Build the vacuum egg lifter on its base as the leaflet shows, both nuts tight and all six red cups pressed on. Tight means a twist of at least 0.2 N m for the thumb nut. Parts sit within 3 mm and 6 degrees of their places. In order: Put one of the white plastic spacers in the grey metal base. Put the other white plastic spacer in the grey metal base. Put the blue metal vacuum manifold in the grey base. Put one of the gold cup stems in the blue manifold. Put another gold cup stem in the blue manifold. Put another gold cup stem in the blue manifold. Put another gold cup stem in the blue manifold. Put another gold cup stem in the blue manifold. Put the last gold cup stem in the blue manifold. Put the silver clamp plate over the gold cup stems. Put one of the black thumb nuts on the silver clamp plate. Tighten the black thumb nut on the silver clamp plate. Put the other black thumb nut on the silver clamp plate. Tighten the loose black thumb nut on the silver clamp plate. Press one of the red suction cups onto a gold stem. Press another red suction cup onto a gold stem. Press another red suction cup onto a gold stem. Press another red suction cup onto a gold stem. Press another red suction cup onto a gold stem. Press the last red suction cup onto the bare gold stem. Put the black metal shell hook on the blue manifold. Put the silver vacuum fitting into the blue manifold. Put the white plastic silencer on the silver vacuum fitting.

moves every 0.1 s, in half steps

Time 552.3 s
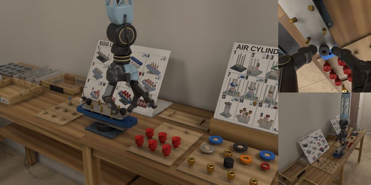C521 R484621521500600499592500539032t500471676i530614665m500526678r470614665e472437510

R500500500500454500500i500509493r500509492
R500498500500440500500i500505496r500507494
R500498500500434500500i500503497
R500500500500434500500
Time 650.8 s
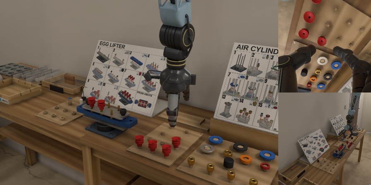C521 R529617492501600505523495597039t500468676i530623658m500530678r470624657e504438465

R514558492
R509554495
R504548496
R503542497
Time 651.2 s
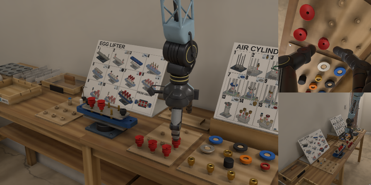C521 R531629491501600505523495597039t500468676i530623658m500530678r470624657e507449464

R503534497
R501526499
R499520499
R500514500
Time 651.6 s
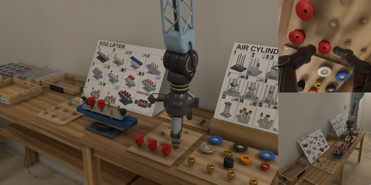C521 R532635491501600505523495597039t500468676i530623658m500530678r470624657e508455465

R497508500
hold
hold
hold
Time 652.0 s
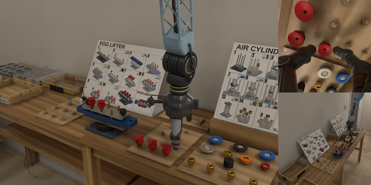C521 R531636491501600505523495597039t500468676i530623658m500530678r470624657e507456465

R499498501t500502499i500501499m500497499
R496498504t500505498i500499500m500493498r500497503
Rt500504500i500501499m500497500r500501500
Rt500504501i500503497m500497501
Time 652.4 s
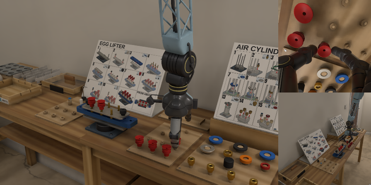C521 R531636491501600505523495597031t500472675i530620661m500526677r470624657e507456466

Rt500503501m500497501r500501499
Rt500505500m500496500
Rt500501500m500499500
Rt500505498i500503498m500493497r500498502
